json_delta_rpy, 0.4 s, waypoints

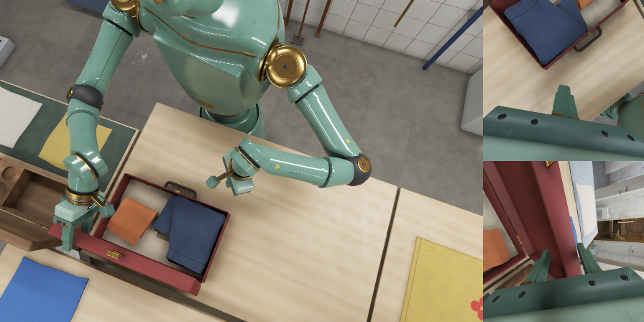R 708 -35 278, 79 7 -61, 61 5 79, 52. L 391 228 193, 18 -18 -97, -71 -70 0, 0. Base. Camera 552 346 1060, -26 -13 -96, -46 89 0

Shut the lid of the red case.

{"right": {"position": {"x": -43.5, "y": -3.5, "z": -3.7}, "rotation": {"roll": 0.1, "pitch": 2.1, "yaw": 0.0}, "grip": 0.44}, "left": {"position": {"x": 0.2, "y": 0.1, "z": 0.1}}}
